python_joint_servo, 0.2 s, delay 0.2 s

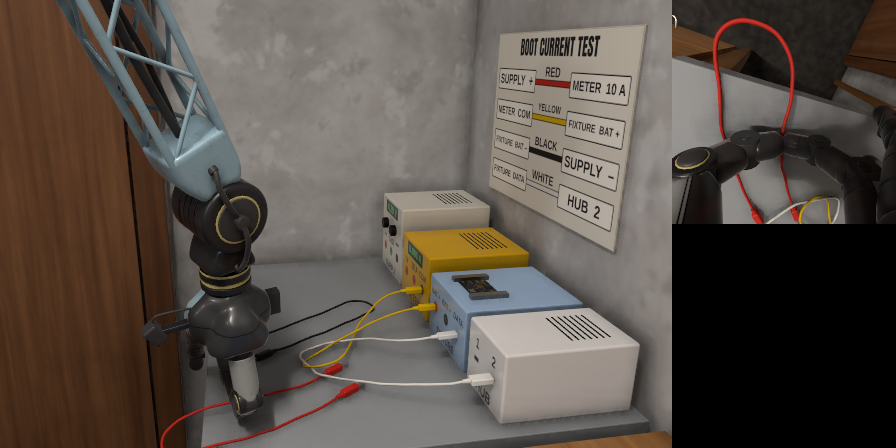R joints 23 37 24 121 -13 21 -76, 632 16 822, 9 16 -98, 9 98 17, 0, tips 0 -11 159, 30 98 175, 0 6 162, -30 100 174. Torso joints 465. Camera 390 -631 1261, 50 82 -28, 85 -52 0
arm.servo_j([0.395, 0.637, 0.415, 2.111, -0.220, 0.367, -1.331])
arm.gripper.move(0.000)
arm.move_thumb(0.000, -0.011, 0.159)
arm.move_index(0.030, 0.098, 0.175)
arm.move_middle(0.000, 0.006, 0.162)
arm.move_ring(-0.030, 0.100, 0.174)
torso.move(0.465)

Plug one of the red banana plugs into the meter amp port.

arm.servo_j([0.460, 0.606, 0.448, 2.193, -0.221, 0.331, -1.372])
arm.move_thumb(0.000, -0.004, 0.155)
arm.move_index(0.030, 0.094, 0.177)
arm.move_middle(0.000, -0.007, 0.154)
arm.move_ring(-0.030, 0.095, 0.176)
